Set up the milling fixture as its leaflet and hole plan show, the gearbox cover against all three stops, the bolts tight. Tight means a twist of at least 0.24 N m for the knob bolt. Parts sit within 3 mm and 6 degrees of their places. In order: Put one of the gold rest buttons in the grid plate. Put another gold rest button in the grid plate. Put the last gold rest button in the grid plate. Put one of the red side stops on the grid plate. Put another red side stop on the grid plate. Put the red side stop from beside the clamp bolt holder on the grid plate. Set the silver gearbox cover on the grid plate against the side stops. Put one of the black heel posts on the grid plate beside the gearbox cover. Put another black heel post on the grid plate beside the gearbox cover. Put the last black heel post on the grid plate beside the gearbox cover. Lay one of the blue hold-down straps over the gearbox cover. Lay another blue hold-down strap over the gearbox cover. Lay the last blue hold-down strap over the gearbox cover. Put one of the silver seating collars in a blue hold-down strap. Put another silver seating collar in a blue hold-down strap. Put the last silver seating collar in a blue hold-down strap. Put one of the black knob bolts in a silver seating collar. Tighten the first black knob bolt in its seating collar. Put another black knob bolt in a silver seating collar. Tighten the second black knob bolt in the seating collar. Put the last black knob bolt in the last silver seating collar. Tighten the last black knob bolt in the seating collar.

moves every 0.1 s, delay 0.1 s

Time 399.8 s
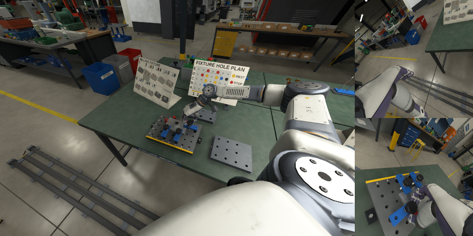C546 R518633369501600500400501490026t512526624i524568625m506565624r490540560l479539554e602557328 L356568254500600500548500412096t515512623i521394624m504394625r487393622l472396602e376571169 E472547

R498499498500537500500t508523494i498488497m500493498l500501498
R498499497501536500500t508522494i498489497r500501498
R498499497501535501500t508521494m500494498
R498500497500534501500t508520494r500501499l500501499
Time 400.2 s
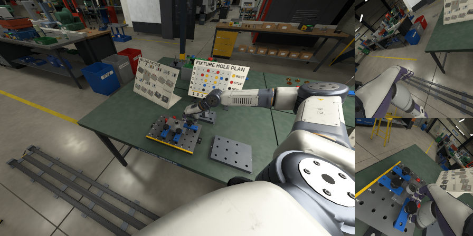C546 R518633369501600499408501539027t513525624i524568625m506566624r490541557l479540552e607556323 L356568254500600500548500412096t515512623i521394624m504394625r487393622l472396602e376571169 E472547

R497500497500536500500i498490497r500501499
R497499497500539500500t508523493i498487496m500492497l500501499
R496499498501542500500t508527491i498485496m500490497
R496499498501549500500t508529490i498484495m500489496
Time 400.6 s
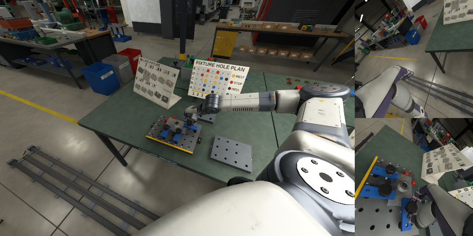C546 R518633368501600499436501577027t514525624i523569625m506566624r490542556l478541551e607557323 L356568254500600500548500412096t515512623i521394624m504394625r487393622l472396602e376571169 E472547

R496499499501556500500t508530489r499501500e468511526
R495499499500561500500t508529490m500490496e458510532
R495499500500562500500
R495499500500563500500t509528490m500491496
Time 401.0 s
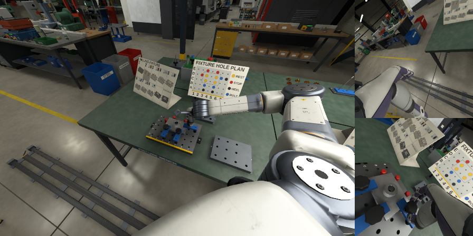C546 R518633368500600499500501600026t514526624i523568625m506565624r490543556l478542551e597561331 L356568254500600500548500412096t515512623i521394624m504394625r487393622l472396602e376571169 E472547

R495499501501559499500t509527491i498485496m500491497
R495499501501540499500t509526491i498486496m500492497
Rt509525492
Rt509524492
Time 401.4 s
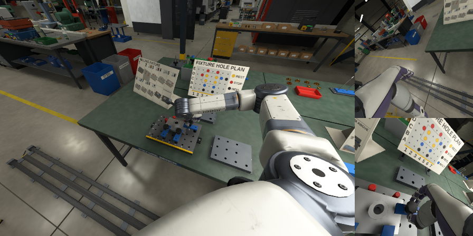C546 R518633368500600500568500573026t514526624i523569625m505566624r490543556l478542551e581567339 L356568254500600500548500412096t515512623i521394624m504394625r487393622l472396602e376571169 E472547

hold
R496499502500500500500
hold
R496499503
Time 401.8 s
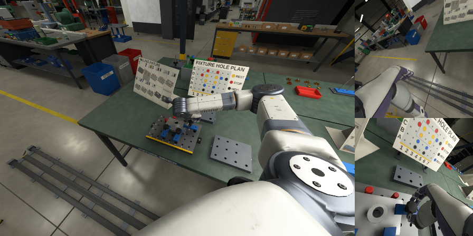C546 R518633368500600500569500572026t515526624i523569625m505565624r490543556l478542551e580567340 L356568254500600500548500412096t515512623i521394624m504394625r487393622l472396602e376571169 E472547

Rt504513497i499492498m500496499
Rt500499500i500499500m500499500
R496500503500488501500t500498500i500502500m500502500e507493498
R496500503500466501500t501496500i500504500m500504500e523487491
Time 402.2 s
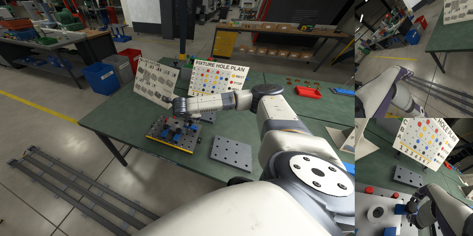C546 R518633368500600500569500572029t514524624i523570626m505566625r490543556l478542551e580567340 L356568254500600500548500412096t515512623i521394624m504394625r487393622l472396602e376571169 E472547

R497500502500447501500t501492500i500508500m501508500r500499502l500499501
R500500500500440500500i500506500m501508500r500498505l501498505
R501499499501438500500t500496500i501503500m501507500r500499504l500499504
R501500499501438500500m501503500r501497504l501498504
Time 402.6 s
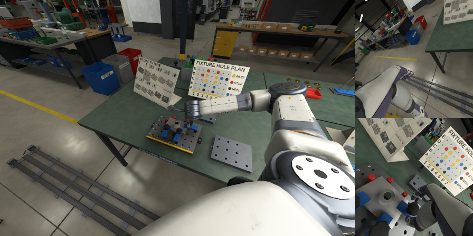C546 R517633369500600499511501599044t515517624i523577625m506576625r490542559l478540553e592562334 L356569254500600500548500412096t515512623i521394624m504394625r487393622l472396602e377571169 E472547

R501499500501441501500m501500500r501498504l501499504e535484473
R501499500500449501500l501499504
R500499500500455501500m500499500r500500502
R500500500500460501500r500500502
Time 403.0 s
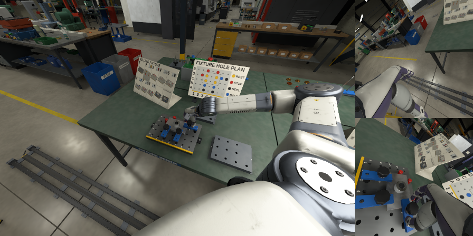C546 R517633368501600499442501581045t515517624i524577625m507577625r491539564l479539558e605557325 L356568254500600500548500412096t515512623i521394624m504394625r487393622l472396602e376571169 E472547

R501500501500464501500l500500501
R501499502500466501500
R500500501500466500500r499501501
R499500501500465500500
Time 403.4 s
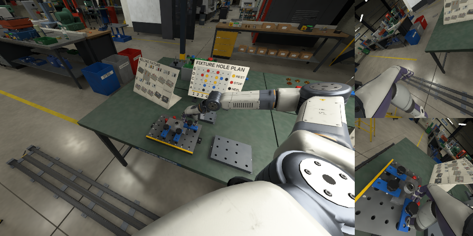C546 R518633368501600500408501540045t515517624i524577625m506576625r490540566l479539559e607555323 L356568254500600500548500412096t515512623i521394624m504394625r487393622l472396602e376571169 E472547

R499500500500464500500
R500500500500463500500
R500499500500457501500
R500500500499449501500
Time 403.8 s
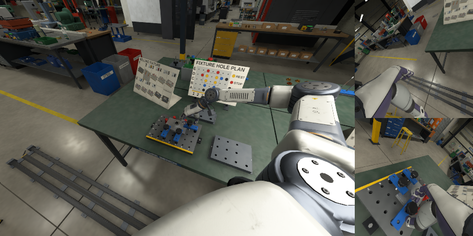C546 R518633368501600500400501492045t515517624i524577625m506576625r490540566l479539560e602557328 L356569254500600500548500412096t515512623i521394624m504394625r487393622l472396602e376571169 E472547

R499500500499442500500
R498500500500438500500
R499500500500438500500
R500501499500438499500
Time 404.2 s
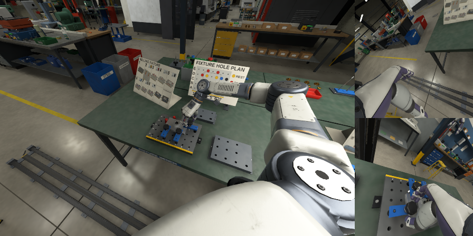C546 R517633368500600501427500431045t515517624i524577625m506576625r490540566l479539560e592561335 L356568254500600500548500412096t515512623i521394624m504394625r487393622l472396602e376571169 E472547

R500500500500438499500e450499522
R500500500500438499500
R500499501500450499500e463493513
R500500500500471498500
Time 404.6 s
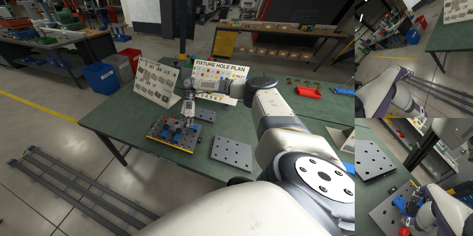C546 R517633368499600500499500400045t515517624i524577625m506576625r490540566l479539560e574562343 L356568254500600500548500412096t515512623i521394624m504394625r487393622l472396602e376571169 E472547

R501500501
hold
hold
hold
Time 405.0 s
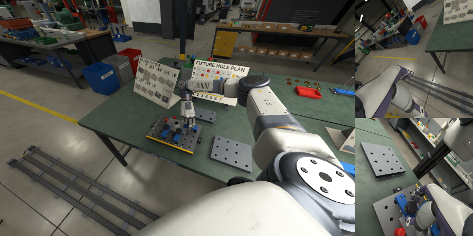C546 R517633368500600500515500401045t515517624i524577625m506576625r490540566l479539560e568561344 L356568254500600500548500412096t515512623i521394624m504394625r487393622l472396602e376571169 E472547

hold
Rt500511500i500488500m500489500
Rt500508499i499496499m500496499r500500499l500500499
Rt500503500i500496500m500497500r501500500l501500500
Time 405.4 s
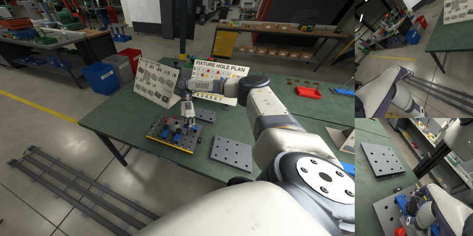C546 R517633368500600500515500401035t515522624i524571626m506571625r490540566l479539560e568561344 L356569254500600500548500412096t515512623i521394624m504394625r487393622l472396602e377571169 E472547

Rt500501500i500497500m500499500
Rt501514497i499490498m500491498r500500499l500501499
Rt503528491i498483495m499485495r500500497l500500497
Rt503529490i498483495m499486495
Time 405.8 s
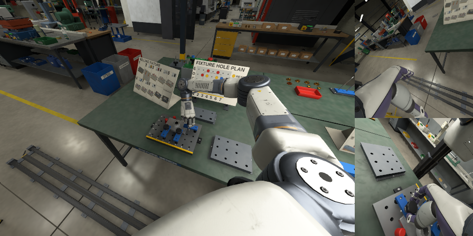C546 R517633368500600500515500401029t515525624i524569625m506568625r490540565l479539559e568561344 L356569254500600500548500412096t515512623i521394624m504394625r487393622l472396602e377571169 E472547

Rt502524493i498486497m499490497r500500497l501500497
R500499500500512500500r500500497
R500500500501534500500l501501498
R500500500501553501500t503525492i498485496m500490496r500500497l500501498e539501487
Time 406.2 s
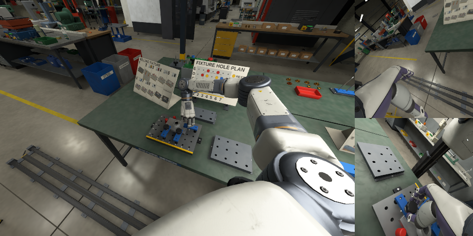C546 R518633368501600500505500400027t515526624i524569626m505567625r491540561l479539555e569561344 L356569254500600500548500412096t515512623i521394624m504394625r487393622l472396602e377571169 E472547

R500500500500561501500t502522493i498487496m501491497l500500498
R500500500500562501500r500500497l500500498e548496479
R500500499500562500500t503524492i498486495m500490496r499501498l500501498
R500500499500562500500t504527491i498485496m500489496
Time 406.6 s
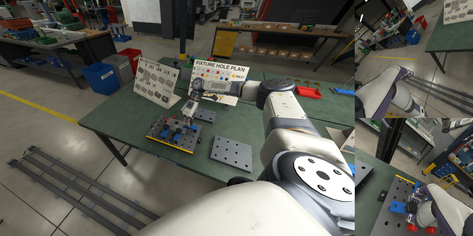C546 R517633369501600500433501426027t514525624i524568625m506566625r491540558l479540553e584562338 L356569254500600500548500412096t515512623i521394624m504394625r487393622l472396602e376572169 E472547

R500500499500562501500t505529490i498484495r499501499l500501499
R500500499501557501500t505531489m500488495r500501499l500501499e536490474
R499500498501548501500t505530489i497484495
R499500498501540500500t506529490m499489496r500501499
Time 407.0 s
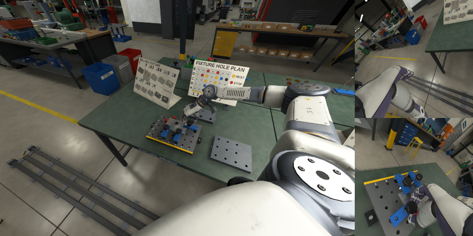C546 R518633369501600500400501494026t513525624i525567625m506566624r490541557l478541551e601559328 L356569254500600500548500412096t515512623i521394624m504394625r487393622l472396602e376572169 E472547

R499500499500537500500t506528491i497485496r500501499
R499500499500535500500t507527491i497486496m500490496
R498500498500534500500t507526491i497487496r500501499
R498500498501533500500t507524492m501492497
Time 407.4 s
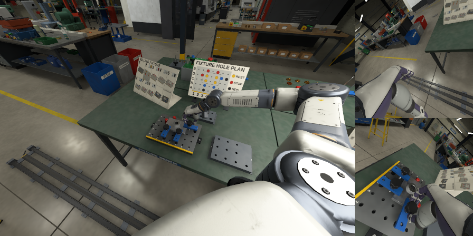C546 R518633369501600499409501542027t513525624i524567625m506566624r490542556l478542551e607556323 L356569254500600500548500412096t515512623i521394624m504394625r487393622l472396602e376572169 E472547

R498500498501535500500t507523493i498488496m500492497
R498500498501538500500i498488497
R497500498501542500500t507524493
R497500499501547499500t507525492i498487496m500491497
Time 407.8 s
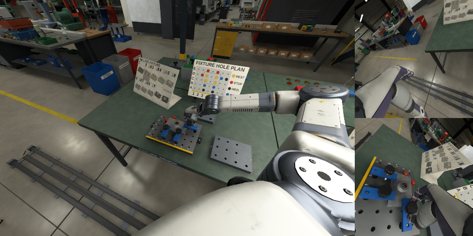C546 R518633368500600499438501579027t513525624i524568625m506566624r490543556l478542551e607557323 L356569254500600500548500412096t515512623i521394624m504394625r487393622l472396602e376572169 E472547

R497500499500554499500e471508525
R497500500500559499500
R496500500501561499500t507526491i498485496m500490496
R496500500501562499500t507528490i498484495m500489496
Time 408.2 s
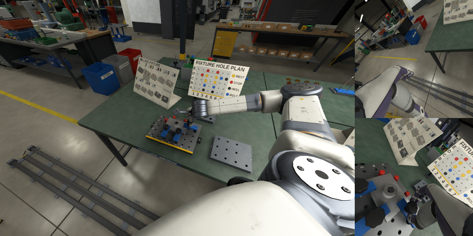C546 R518633368499600499505501600027t514525624i524568625m505566624r490543556l478542551e599560330 L356568254500600500548500412096t515512623i521394624m504394625r487393622l472396602e376571169 E472547

R496499501500562499500t507529490e447515527
R497499501500551499500
R497499501500528499500
hold
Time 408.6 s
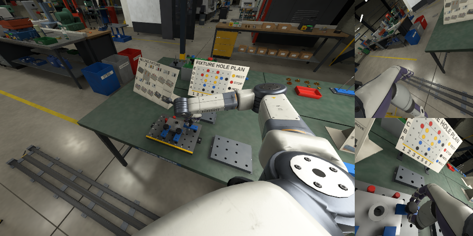C546 R518633368499600500570501572027t513526624i524568625m505566624r490543556l478542551e582566339 L356568254500600500548500412096t515512623i521394624m504394625r487393622l472396602e376571169 E472547

R497499501500501499500t508527491
hold
hold
Rt507525492i497485496m501490497
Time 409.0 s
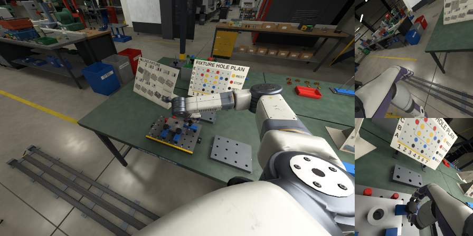C546 R518633368500600500573500569027t514526624i524568625m505566625r490543556l478542551e579566340 L356568254500600500548500412096t515512623i521394624m504394625r487393622l472396602e376571169 E472547

hold
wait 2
R497500502t504515496i499490498m500494498
R497500502500496500500t501503500i500498500m500499500
R497501502500477500500t500498500i500502500m500502500
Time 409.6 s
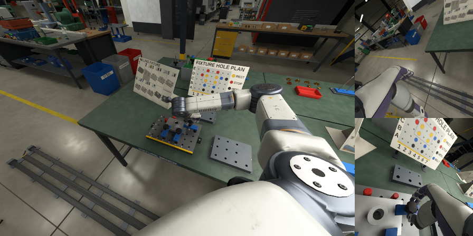C546 R518633368500600500573500569027t514526624i523569626m506567625r490543556l478542551e579566340 L356568254500600500548500412096t515512623i521394624m504394625r487393622l472396602e376571169 E472547

R497501502500456500500t500496500i500504500m500504500
R498501501500442500500t501492500i500508500m500507500r500499501l500499501e544485479
R500500500500438500500t501492500i500506500m500507500r500497503l500500503
R501499499500438500500t501495500r500498506l500499503
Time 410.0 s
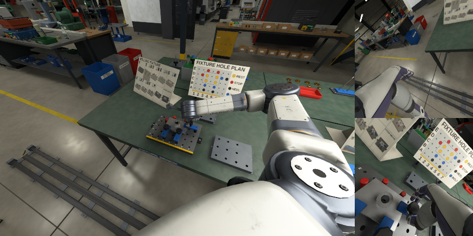C546 R517634368500600499516501599042t515518624i523576626m506575626r490541557l478541552e593562333 L356568254500600500548500412096t515512623i521394624m504394625r487393622l472396602e377571169 E472547

R501499500500438500500t500499500m501502499l501498506
R501499500501445501500i500499500m501500500r500500503e532486475
R501500501501451501500r500500502l500500503
R501500500500456501500r500500502l500500502
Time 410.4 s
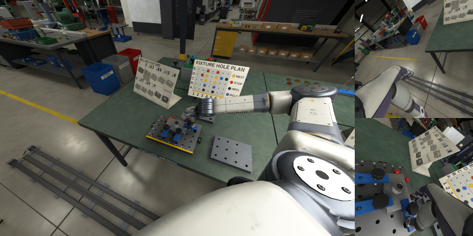C546 R517633368501600499452501587045t515517624i523576626m507577625r490540562l479539557e604559326 L356568254500600500548500412096t515512623i521394624m504394625r487393622l472396602e376571169 E472547

R500500501500460500500r500500502l500500502
R501499501500464501500r500500502
R500500501500466501500r500500502e498494503
R501500502500467500500r500500502
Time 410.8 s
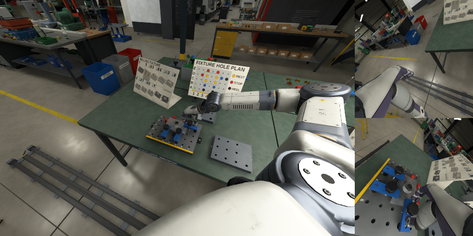C546 R518633368501600499412501548044t515517624i523576626m507577626r490540565l478539559e607555323 L356568254500600500548500412096t515512623i521394624m504394625r487393622l472396602e376571169 E472547

R500500502500466500500
R500500500500465500500
R500500499500463501500
R499500499500457501500
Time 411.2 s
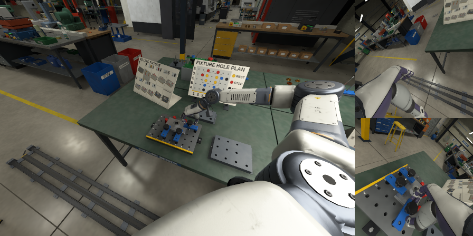C546 R518633368501600500401501511044t515517624i523576626m507577626r490540566l478539559e605555325 L356568254500600500548500412096t515512623i521394624m504394625r487393622l472396602e376571169 E472547

R499500500500450500500
R499500500500444500500
R499500500500441500500
R499500500499438500500
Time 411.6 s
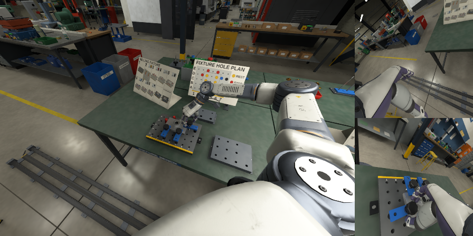C546 R517633368500600501415500448044t515517624i523576626m507577626r490540566l478539559e596559332 L356568254500600500548500412096t515512623i521394624m504394625r487393622l472396602e376571169 E472547

R499500500500438499500e449506525
R500500500500437499500
R501500500501438499500e454496518
R501500500500454499500
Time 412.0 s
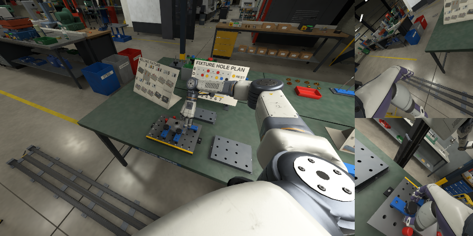C546 R517634368499600500479500402044t515517624i523576626m507577626r490540566l478539559e578563341 L356569254500600500548500412096t515512623i521394624m504394625r487393622l472396602e377571169 E472547

R501500501500476498500
R501500501500493498500
hold
hold
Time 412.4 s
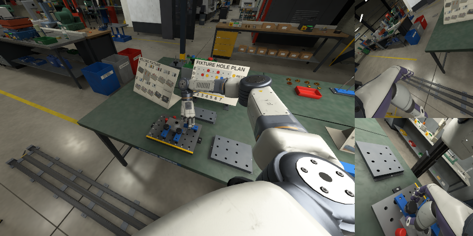C546 R517633368500600500510500401044t515517624i523576626m507577626r490540566l478539559e569561344 L356568254500600500548500412096t515512623i521394624m504394625r487393622l472396602e376571169 E472547

Rt500508501i500494500m500491500
Rt500511501m500488500
Rt500510500i500494500m500494500
Ri500494500m500495500
